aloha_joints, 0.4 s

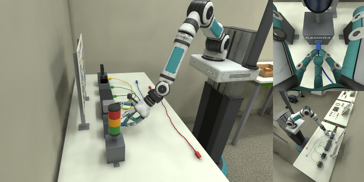R joints -30 54 98 59 -24 110, 695 271 54, 70 0 -71, -57 -59 -57, 87, tips 0 -125 122, 111 -36 130, 7 5 146, 12 -17 93, -8 -5 146. Torso joints 795. Base. Camera 837 958 597, -23 -86 -46, -97 24 5
[-0.530, 0.951, 1.712, 1.030, -0.421, 1.919, 0.55, 0.000, -0.125, 0.122, 0.111, -0.036, 0.130, 0.007, 0.005, 0.146, 0.012, -0.017, 0.093, -0.008, -0.005, 0.146, 0.795, 0.000, 0.000, 0.000]

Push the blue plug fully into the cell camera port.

[-0.534, 0.952, 1.719, 1.009, -0.434, 1.944, 0.54, 0.000, -0.125, 0.122, 0.112, -0.037, 0.130, -0.006, 0.003, 0.141, 0.012, -0.017, 0.094, 0.000, 0.007, 0.141, 0.795, 0.000, 0.000, 0.000]
